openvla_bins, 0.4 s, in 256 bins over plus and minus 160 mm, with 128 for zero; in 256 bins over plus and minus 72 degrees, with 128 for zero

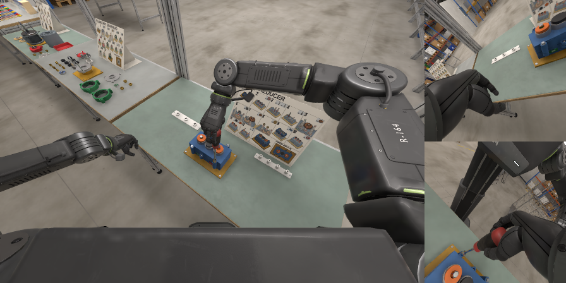R 11 -17 496, 0 56 83, -47 73 -50, 29, tips 12 17 105, 20 60 105, 6 58 106, -8 33 55, -18 33 50. L -323 38 587, 0 56 83, -17 82 -55, 10, tips 13 -24 105, 13 -56 106, 5 -37 62, -9 -34 55, -18 -33 50. Base. Head 0 56. Camera 1551, 0 -56 -83

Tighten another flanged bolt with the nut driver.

128 128 128 129 171 192 37 130 147 124 127 118 127 127 124 125 128 128 126 128 128 126 128 128 128 128 128 128 30 128 128 128 128 128 128 128 128 128 128 128 128 128 128 128 128 128 128 128 128
